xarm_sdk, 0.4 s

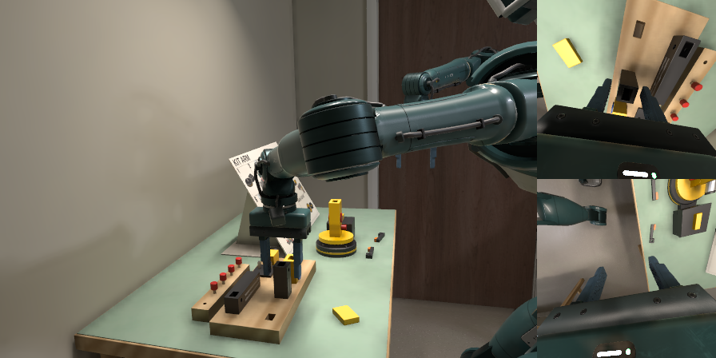R 331 -199 981, 0 0 -100, 95 31 0, 74. L 439 299 840, 0 0 -100, 95 32 0, 51. Base. Camera 3 922 1164, 58 -79 -18, -81 -58 -5
right.set_servo_cartesian([331.4, -198.9, 980.9, 179.8, 0.1, 107.8])
right.set_gripper_position(570)
left.set_servo_cartesian([438.9, 299.4, 839.9, 179.8, 0.1, 108.6])
left.set_gripper_position(393)
base.move(0.0, 0.0, 0.0)

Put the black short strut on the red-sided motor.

right.set_servo_cartesian([331.5, -198.8, 981.0, 179.9, 0.1, 107.8])
left.set_servo_cartesian([438.9, 299.5, 839.8, 179.8, 0.1, 108.6])
left.set_gripper_position(4)
base.move(0.1, 0.0, 0.0)
